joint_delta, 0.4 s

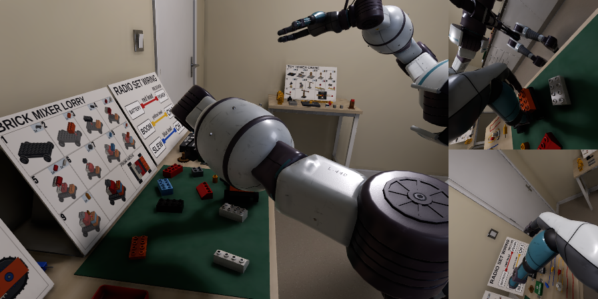R joints 112 120 -35 143 -115 75 -23, 482 -539 450, 97 7 -25, 1 -98 -22, 119, tips 21 -14 152, 30 130 154, 6 130 155. L joints 118 11 -77 75 123 -101 -129, 686 -159 58, -7 -45 -89, 99 -16 0, 37, tips 20 -18 153, 21 -95 154, 9 -55 78. Torso joints 268. Base. Camera 825 539 414, -11 -93 -35, -99 11 4

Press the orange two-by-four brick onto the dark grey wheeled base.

R499499500499499500500500 L495499499498495501496485t503466493i505533492m500500500 B500500500
